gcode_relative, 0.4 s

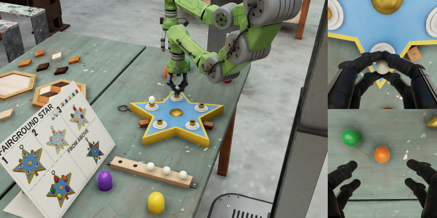R 559 -388 176, 0 0 -100, 0 100 0, 82, tips 18 -49 147, 18 49 147, -18 49 147, -18 -49 147. L 442 -139 92, 0 0 -100, 94 34 0, 0, tips 19 4 146, 18 -6 146, -18 -5 146, -18 5 146. Base. Camera 30 1187 941, 28 -77 -57, -94 -34 0

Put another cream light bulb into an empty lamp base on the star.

T1 G91 G1 X0.0 Y0.0 Z0.0 A0.0 B0.0 C0.0 S81.9
T2 G91 G1 X0.1 Y0.2 Z-0.4 A0.0 B0.3 C-42.6 S0.0
